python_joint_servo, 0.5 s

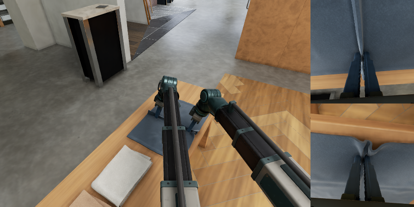R joints -2 90 98 12 -79 -45, 683 -98 467, 19 20 -96, -72 70 1, 7. L joints -14 165 183 -14 -82 60, 823 38 466, 19 19 -96, -71 70 0, 6. Torso joints 207. Camera 98 204 1158, 76 -16 -63, -23 -97 -2
right.servo_j([-0.040, 0.090, 0.098, 0.201, -1.371, -0.779])
right.gripper.move(0.007)
left.servo_j([-0.241, 0.165, 0.183, -0.240, -1.428, 1.051])
left.gripper.move(0.006)
torso.move(0.207)

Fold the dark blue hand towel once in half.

right.servo_j([-0.041, 0.090, 0.098, 0.200, -1.372, -0.778])
left.servo_j([-0.240, 0.165, 0.183, -0.239, -1.430, 1.051])
left.gripper.move(0.007)
torso.move(0.219)
